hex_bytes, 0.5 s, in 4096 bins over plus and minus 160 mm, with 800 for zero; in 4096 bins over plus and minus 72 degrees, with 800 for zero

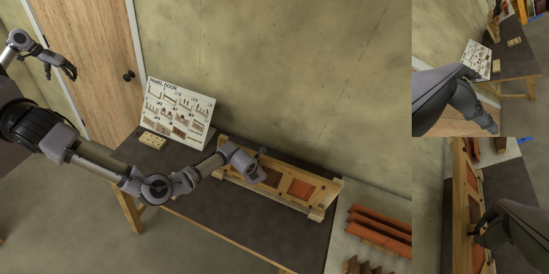R 236 911 656, 7 57 82, 56 65 -51, 1, tips 15 35 124, 21 57 126, 5 45 62, -12 43 56, -28 40 51. L -674 767 1052, -1 100 0, -100 -1 -5, 96, tips 15 12 123, 26 -105 124, 5 -106 125, -16 -106 122, -40 -102 103. Base. Camera 1141, 2 74 67, 100 -2 0

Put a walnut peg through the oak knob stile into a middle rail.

7B28117A37F87F87ECFFF800800800800800800800800800800800800800800800800800800800800800000800800800800800800800800800800800800800800800800800800
